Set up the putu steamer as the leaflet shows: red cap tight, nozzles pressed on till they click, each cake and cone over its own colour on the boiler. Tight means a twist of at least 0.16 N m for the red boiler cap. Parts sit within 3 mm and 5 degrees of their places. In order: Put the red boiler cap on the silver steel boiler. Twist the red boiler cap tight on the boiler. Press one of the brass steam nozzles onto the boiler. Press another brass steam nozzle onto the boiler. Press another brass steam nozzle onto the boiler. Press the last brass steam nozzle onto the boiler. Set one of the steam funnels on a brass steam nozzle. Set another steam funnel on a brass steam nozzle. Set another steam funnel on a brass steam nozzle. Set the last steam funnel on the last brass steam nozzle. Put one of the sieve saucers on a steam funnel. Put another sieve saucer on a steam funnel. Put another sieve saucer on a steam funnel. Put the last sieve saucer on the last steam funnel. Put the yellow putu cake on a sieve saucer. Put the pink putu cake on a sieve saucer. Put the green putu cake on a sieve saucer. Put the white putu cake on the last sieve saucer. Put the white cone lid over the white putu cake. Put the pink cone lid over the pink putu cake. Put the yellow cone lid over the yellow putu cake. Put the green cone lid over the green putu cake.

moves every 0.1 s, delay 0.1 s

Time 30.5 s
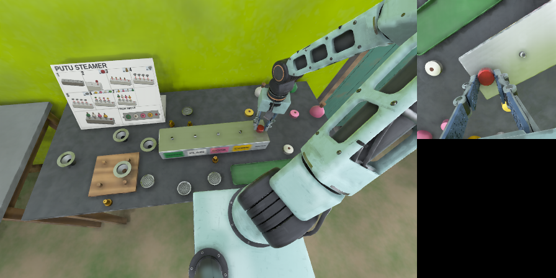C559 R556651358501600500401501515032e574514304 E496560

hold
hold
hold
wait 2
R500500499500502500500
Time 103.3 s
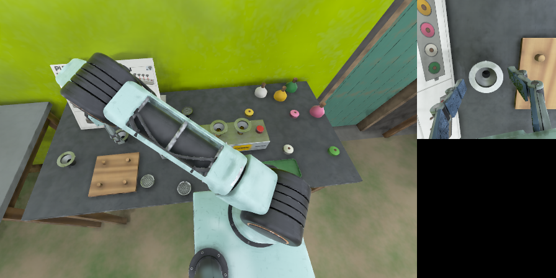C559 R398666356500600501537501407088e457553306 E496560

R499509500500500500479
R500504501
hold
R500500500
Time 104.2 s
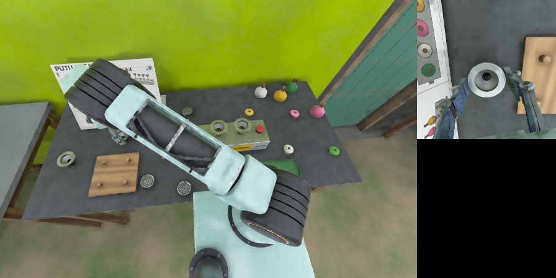C559 R398668356500600501537501407070e457554306 E496560

R505463500
R511452500
R521448500
R532450498
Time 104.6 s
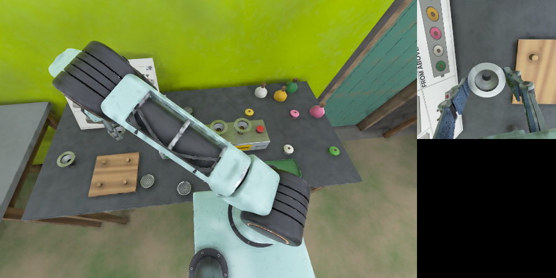C559 R401651356499600501537502407070e463540303 E496560

R545460497
R554471495
R559482494
R560489494
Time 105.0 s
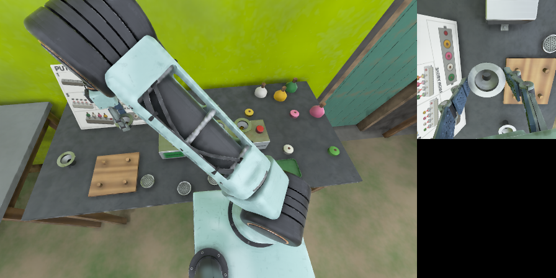C559 R421635354498600502538502407070e477520298 E496560

R562496494
R563500494
R562502494e527481492
R561502495
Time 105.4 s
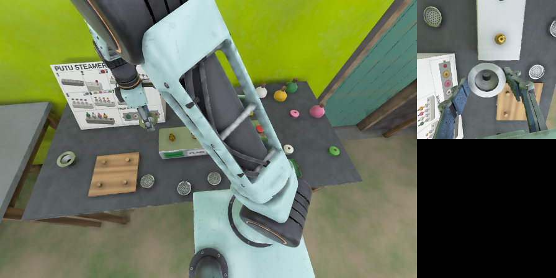C559 R448634352499600501538502407070e491510294 E496560

R561501495
R561500496
R555501496
R546503496
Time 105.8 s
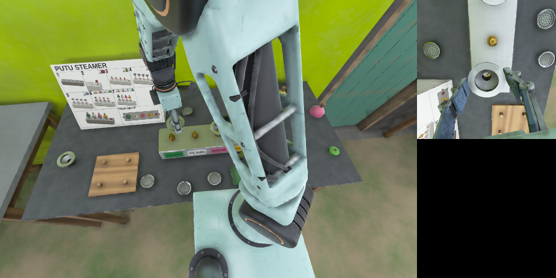C559 R474634350499600501537502407070e504503292 E496560

R529507497
R515509499
R504506500
hold
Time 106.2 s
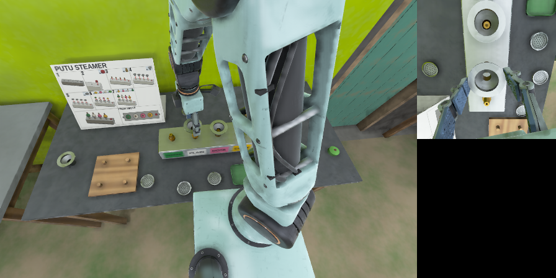C559 R485637349499600501538501407070e506503293 E496560

hold
R500500500
hold
R501501500
hold
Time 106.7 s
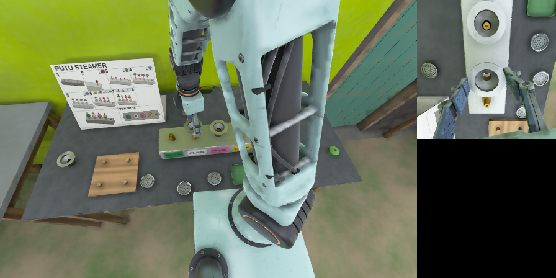C559 R485637349500600501538501407070e506503293 E496560

R501505500
R501509500
R500511500
R499510500
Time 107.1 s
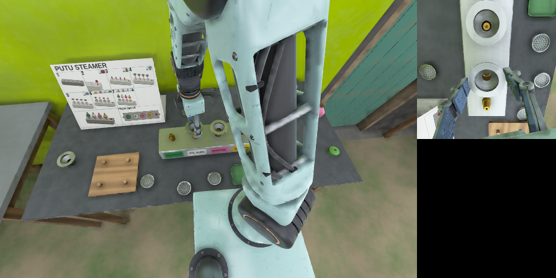C559 R485641349500600501537501407070e504504295 E496560

R500510500
R500509500500500500514
R500505500500500500511
hold
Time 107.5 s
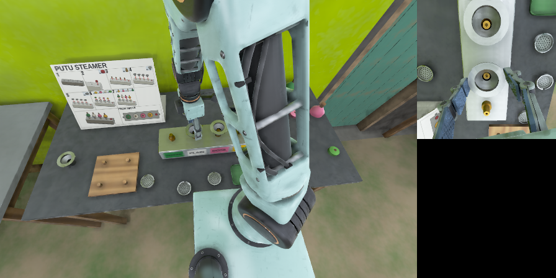C559 R485644349500600501538501407081e502505297 E496560

hold
R500498500
R499489500
R495480499500498500500
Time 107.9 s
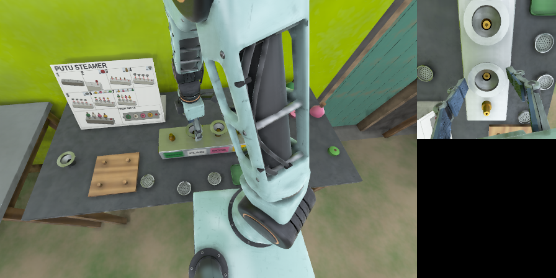C559 R485642349500600501538501407082e503505296 E496560

R479476497500491499500
R462479494501484498504
R448486492502479498500
R441494490502475497506
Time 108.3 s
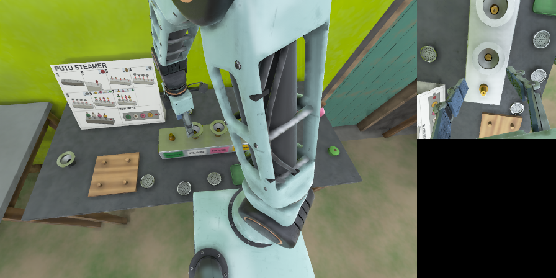C559 R471633347501600503556502417086e502503290 E496560

R437498490502473497500
R437499490502472498500
R437499489503471499500
R438500489503471499500
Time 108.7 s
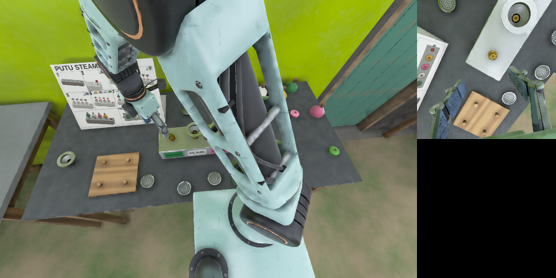C559 R447633343504600506582501443088e494507290 E496560

R436501489503469499500
R435501491504469499500
R435501491504469500500
R437501491504469501500
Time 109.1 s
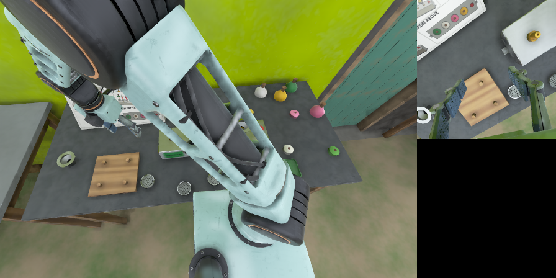C559 R416633337502599513600500491088e478516290 E496560

R435500491504468502500
R435500490504468502500
R437501490504469503500
R438501490504469503500
